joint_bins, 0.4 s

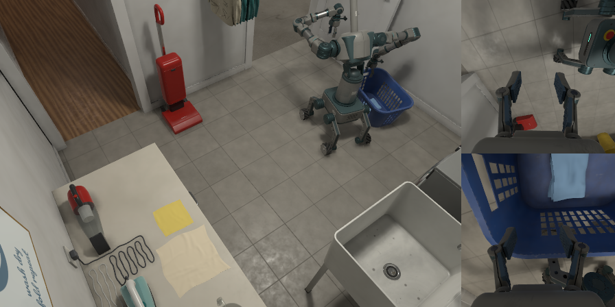R joints -3 89 -25 121 -133 43 -39, 283 -433 335, -1 0 -100, -100 1 1, 70. L joints 124 12 -69 114 100 -108 13, 434 -21 737, -1 -1 -100, -100 0 1, 54. Torso joints 16. Base. Camera -1628 1539 2310, 57 -19 -80, -31 -95 0

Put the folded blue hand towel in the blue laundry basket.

127 130 128 131 125 128 133 185 128 130 129 131 129 128 129 144 128 158 118 128
